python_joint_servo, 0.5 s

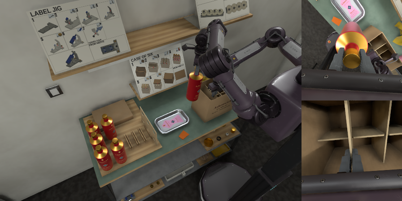R joints 106 0 -127 88 -53 17 -2, 466 17 202, 0 0 -100, -1 -100 0, 3. L joints 151 33 -133 102 -79 46 8, 466 217 508, 0 0 -100, 70 -71 0, 31. Torso joints 921. Base. Camera -178 815 1214, 61 -28 -75, -46 -89 -4
right.servo_j([1.843, 0.006, -2.217, 1.534, -0.932, 0.291, -0.026])
right.gripper.move(0.003)
left.servo_j([2.642, 0.573, -2.324, 1.775, -1.383, 0.807, 0.146])
left.gripper.move(0.031)
torso.move(0.921)
base.move(0.000, 0.000, 0.000)

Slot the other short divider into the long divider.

right.servo_j([1.813, -0.005, -2.230, 1.513, -0.920, 0.274, -0.032])
right.gripper.move(0.000)
left.servo_j([2.645, 0.571, -2.323, 1.773, -1.386, 0.809, 0.144])
left.gripper.move(0.000)
